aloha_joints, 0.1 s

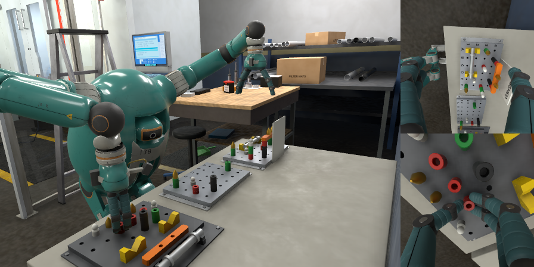R joints 136 102 -122 113 102 -74 62, 428 -407 33, 0 -1 -100, 87 -50 0, 7, tips 0 -13 145, 12 11 146, -12 12 147. L joints 137 97 -86 109 -63 104 43, 416 333 226, 0 0 -100, 100 -1 0, 126, tips 0 75 145, 12 -74 147, -12 -74 147. Torso joints 407. Base. Camera 908 -757 390, -56 78 -27, 82 57 -4
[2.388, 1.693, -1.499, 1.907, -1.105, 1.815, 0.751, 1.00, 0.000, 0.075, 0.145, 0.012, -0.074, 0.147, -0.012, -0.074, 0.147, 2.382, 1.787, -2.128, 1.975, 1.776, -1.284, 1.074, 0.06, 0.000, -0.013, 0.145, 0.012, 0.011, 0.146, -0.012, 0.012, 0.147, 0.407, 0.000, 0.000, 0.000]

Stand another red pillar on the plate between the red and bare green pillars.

[2.388, 1.693, -1.499, 1.907, -1.105, 1.815, 0.751, 1.00, 0.000, 0.075, 0.145, 0.012, -0.074, 0.147, -0.012, -0.074, 0.147, 2.382, 1.787, -2.128, 1.975, 1.776, -1.284, 1.074, 0.00, 0.000, -0.004, 0.142, 0.012, 0.007, 0.144, -0.012, 0.004, 0.144, 0.407, 0.000, 0.000, 0.000]
